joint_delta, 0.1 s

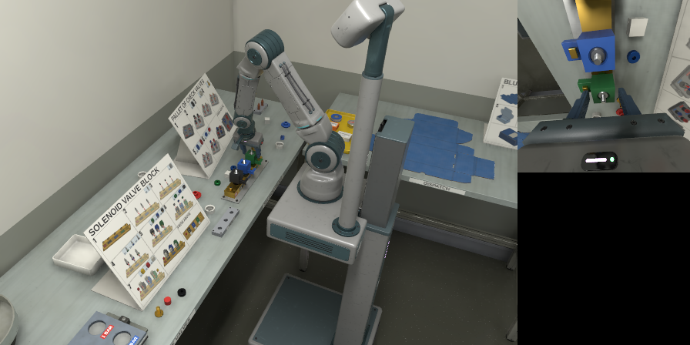R joints -5 31 -22 133 -33 15 -74, 410 -168 86, 1 -34 -94, 100 2 0, 54. Torso joints 612. Base. Camera -262 1230 1148, 33 -73 -60, -91 -42 1

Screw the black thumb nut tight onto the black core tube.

R504481504503501515493500 B500500500
